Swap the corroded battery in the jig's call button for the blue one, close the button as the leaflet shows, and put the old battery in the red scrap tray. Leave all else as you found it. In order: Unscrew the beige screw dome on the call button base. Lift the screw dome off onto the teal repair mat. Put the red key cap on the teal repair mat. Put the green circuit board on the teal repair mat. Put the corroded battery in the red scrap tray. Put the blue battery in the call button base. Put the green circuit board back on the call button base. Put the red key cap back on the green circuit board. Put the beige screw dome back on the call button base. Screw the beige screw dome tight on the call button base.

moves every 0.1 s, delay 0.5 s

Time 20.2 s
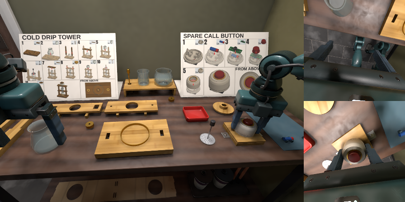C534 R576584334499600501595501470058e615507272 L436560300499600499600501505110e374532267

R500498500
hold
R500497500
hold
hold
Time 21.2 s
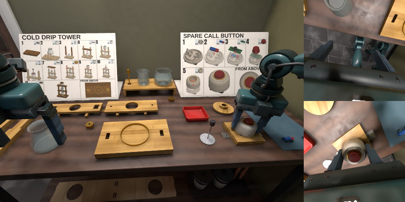C534 R576583334499600501595501469058e615507272 L436560300499600499600501505110e374532267

R500502500500495500500
R500501500500493500500
R500501500500492500500
R500501500500491500500
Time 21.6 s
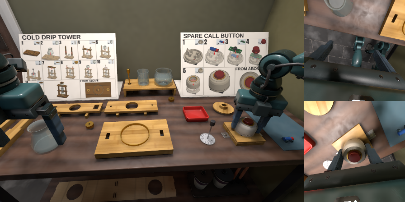C534 R576584334500600501595500468058e614507272 L436560300499600499600501505110e374532267

R500501500500490500500
R500501500500490500500
R500501500500491500500
R500501500500493500500
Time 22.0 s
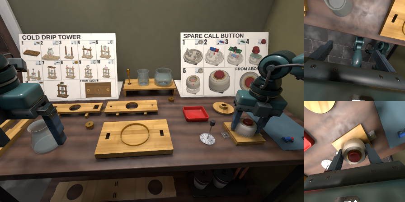C534 R576584334500600501597500474058e614507273 L436560300499600499600501505110e374532267

hold
hold
R501501500500496500500
R501501500500495500500
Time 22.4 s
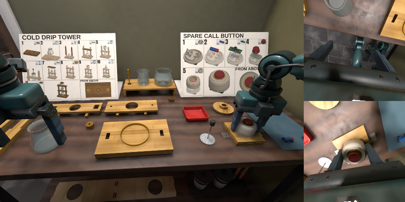C534 R576584334500600501599500485058e615508273 L436560300499600499600501505110e374532267

R501501500500493500500
R501501500500491500500
R501500500500489500500
R501500500500489500500
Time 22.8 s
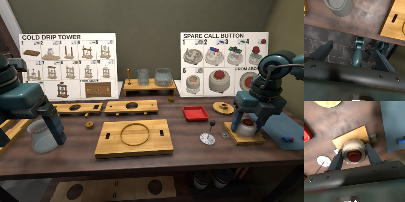C534 R576584334500600501599500489058e615508273 L436560300499600499600501505110e374532267

R501500500500489500500
R501500500500489500500
R501500500500490500500
R501500500500493500500
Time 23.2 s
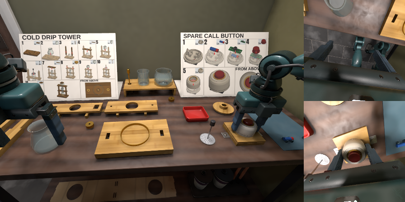C534 R576584334499600501600501498058e615509273 L436560300499600499600501505110e374532267

hold
hold
R501501500500499499514
hold
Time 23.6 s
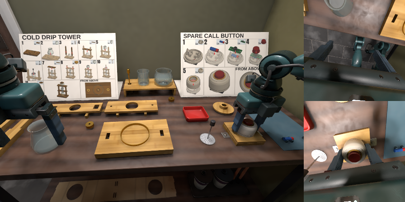C534 R576584334499600501599501511058e616509272 L436560300499600499600501505110e374532267

hold
hold
R499499500500502500500
R500500500500510501500e501502500
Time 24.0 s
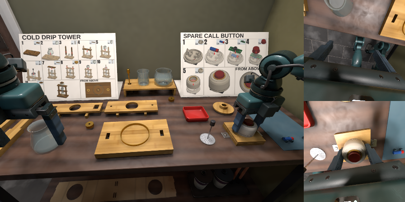C534 R576584334500600501599500514062e616509273 L436560300499600499600501505110e374532267

R500500500500522501500
R500500500500536500500
R499499500500546500500
R500499500500551500500
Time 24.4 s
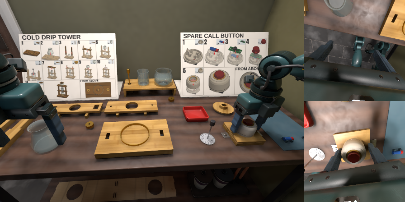C534 R576584334500600501599500514072e615509273 L436560300499600499600501505110e374532267

R500500500500552500500
R500500501500553500500e495492501
R500500500500553500500
R500501500500552500500
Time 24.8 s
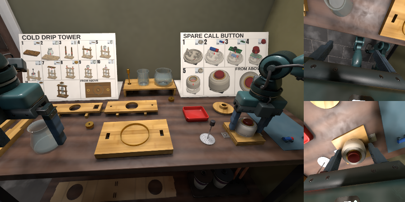C534 R576584334500600501594500467072e614507272 L435560300499600499600501505110e374532267

R500500500500552500500
R500500500500552500500
R500500500500551500500e496496500
R500500500500552500500e499500500
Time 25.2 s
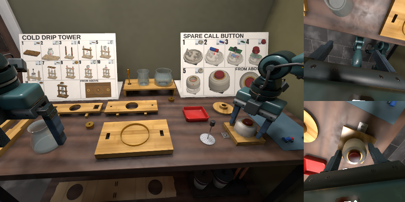C534 R576584334500600501545500411072e612504273 L436560300499600499600501505110e374532267

R500500500500552500500e502502500
R500499500500552500500e500499500
R500500499500553500500e501501500
R500500499500552500500e499499500
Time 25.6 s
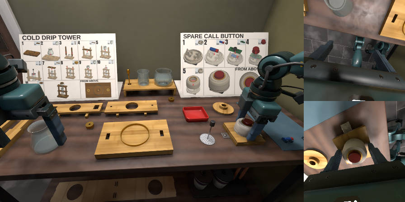C534 R576584333501600500471500404072e609500273 L435561300499600499600501505110e374532267

R499500499500552500500e500500500
R500500500500552500500e499499500
R500501500500552500500e500501500
R500500500500552500500e499499500
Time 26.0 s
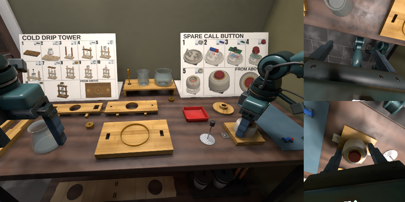C534 R576584333501600500413500451072e609500273 L436561300499600499600501505110e374532267

R500500500500552500500e500500500
R501500500500553500500e499499500
R501500500500553500500e500501500
R500500501500553500500e499499501
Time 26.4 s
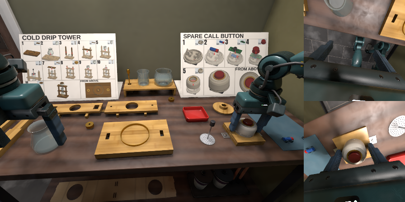C534 R576584333500600499403500525072e609500273 L436561300499600499600501505110e374532267

R500500501500552500500e500500501
R500500500500552500500e501502501
R500500499500551500500e501502500
R500500500500542500500
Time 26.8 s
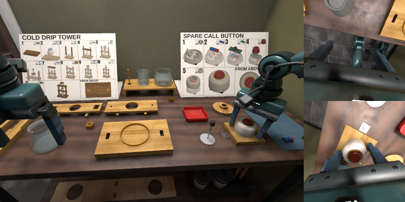C534 R576584333500600500447500585072e609499272 L436560300499600499600501505110e374532267

R500500501500530500500
R499500501500517500500
R500500500
hold
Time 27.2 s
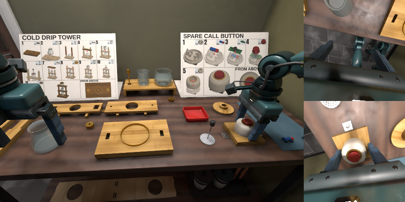C534 R576584333499600500519500598072e609500273 L436561300499600499600501505110e374532267

hold
R500500500500500500460
R500500500500500500460
R500500500500500500460
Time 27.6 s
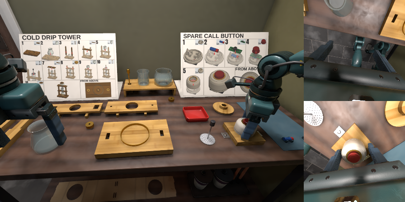C534 R575584334500600500547500588072e607498273 L436560300499600499600501505110e374532267

R500500500500499500460
R500500501500500500490
R500500500500500500490
R500500500500500500490
hold
